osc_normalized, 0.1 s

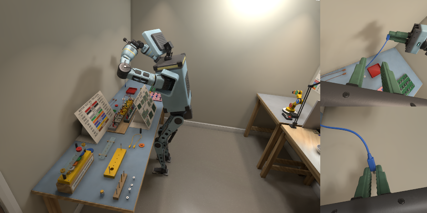R 585 -229 525, 70 58 -41, 32 26 91, 11. L 480 -42 582, 59 -62 -52, -61 -76 21, 30. Base. Camera -166 1584 995, 14 -86 -49, -98 -21 8

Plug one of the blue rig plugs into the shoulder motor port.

[-0.069, 0.072, 0.134, 0.081, -0.094, 0.003, 1.00, 0.018, -0.096, 0.077, -0.012, -0.097, -0.055, 0.45, 0.000, 0.000, 0.000]
